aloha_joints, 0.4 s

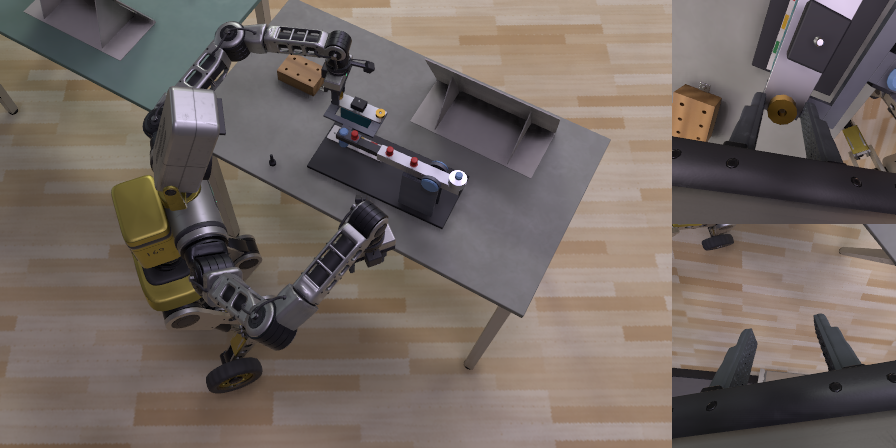R joints 157 52 -128 82 -56 115 -66, 379 -360 430, 0 0 -100, 100 0 0, 59. L joints 106 35 -96 70 -79 98 -5, 539 225 235, 0 0 -100, -64 -76 0, 37. Torso joints 359. Base. Camera 117 -895 1826, 15 42 -90, 93 -36 -1
[1.853, 0.604, -1.678, 1.224, -1.371, 1.703, -0.080, 0.34, 2.744, 0.912, -2.229, 1.426, -0.976, 1.999, -1.155, 0.54, 0.359, 0.000, 0.000, 0.000]

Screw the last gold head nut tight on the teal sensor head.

[1.899, 0.601, -1.757, 1.226, -1.316, 1.667, 0.808, 0.34, 2.744, 0.910, -2.228, 1.423, -0.975, 2.001, -1.156, 0.54, 0.358, 0.000, 0.000, 0.000]
